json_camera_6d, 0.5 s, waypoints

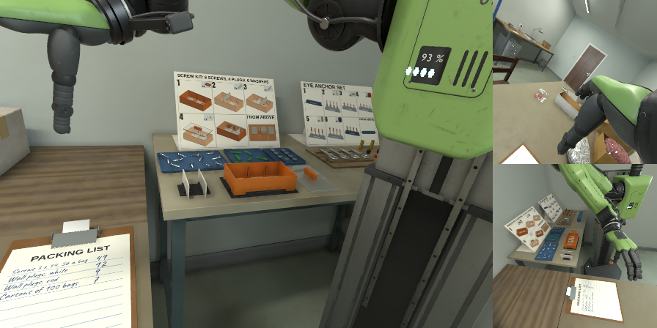R -248 -62 270, -44 90 5, -61 -26 -75, 96, tips 15 -12 123, 21 106 124, 4 106 125, -13 107 122. Base. Camera 1156, 11 -92 -37
{"arm": {"position": [-0.248, -0.062, 0.270], "rotation": [0.659, 0.364, -0.658, -0.609, -0.257, -0.751], "gripper": 0.096, "thumb": [0.015, -0.012, 0.123], "index": [0.021, 0.106, 0.124], "middle": [0.004, 0.106, 0.125], "ring": [-0.013, 0.107, 0.122]}, "base": [0.000, 0.000, 0.000]}

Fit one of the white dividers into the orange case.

{"arm": {"position": [-0.247, -0.062, 0.270], "rotation": [0.658, 0.366, -0.658, -0.610, -0.254, -0.750], "gripper": 0.096, "thumb": [0.015, -0.012, 0.123], "index": [0.021, 0.106, 0.124], "middle": [0.004, 0.106, 0.125], "ring": [-0.013, 0.107, 0.122]}, "base": [-0.099, 0.014, -0.298]}
